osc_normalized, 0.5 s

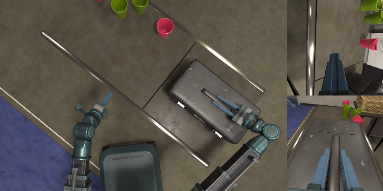R 563 -501 225, 63 63 -46, 70 -71 0, 22. L 645 -13 164, 59 -37 -72, 61 -37 70, 0. Camera 563 -171 1178, 6 0 -100, -11 -99 0

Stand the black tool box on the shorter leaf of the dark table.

[0.006, 0.011, -0.118, 0.000, 0.000, 0.000, 0.99, 0.003, -0.003, -0.112, 0.000, 0.000, 0.000, 1.00]
